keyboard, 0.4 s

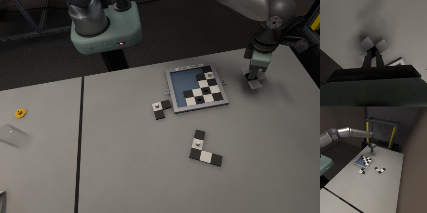R 278 537 420, 7 100 -3, -35 0 -94, 12. Camera 1447, -7 87 49, 100 8 0

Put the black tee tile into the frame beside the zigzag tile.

> a52 r9 w15 e23 x12
